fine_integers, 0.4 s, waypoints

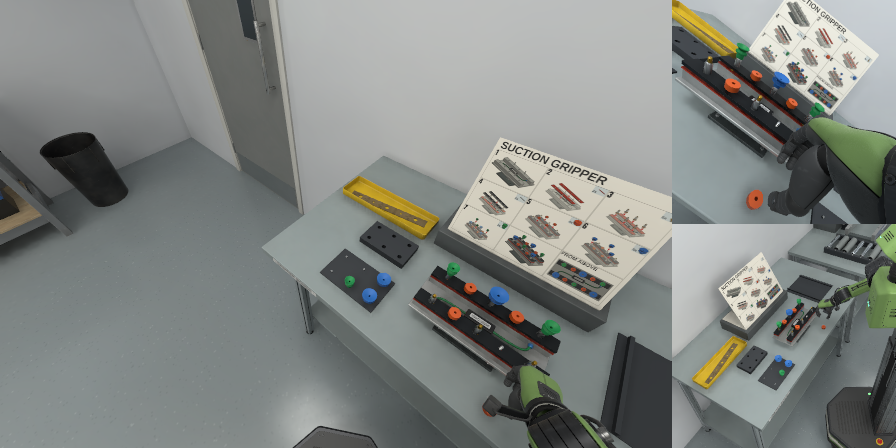R 292 -308 962, -1 -1 -100, 87 -49 0, 38, tips 15 20 124, 24 73 125, 6 73 125, -10 40 66. Base. Camera 127 12 1598, 66 11 -74, 17 -99 0
29236,-30830,96200,27051,15916,-126,3804,1491,2031,12420,2358,7347,12547,607,7324,12549,-1008,4001,6602,0,0,0

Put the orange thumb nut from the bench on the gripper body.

28677,-30868,86693,25238,18667,-77,3824,1457,2077,12419,2357,7278,12542,606,7328,12545,-1010,4000,6611,0,0,0
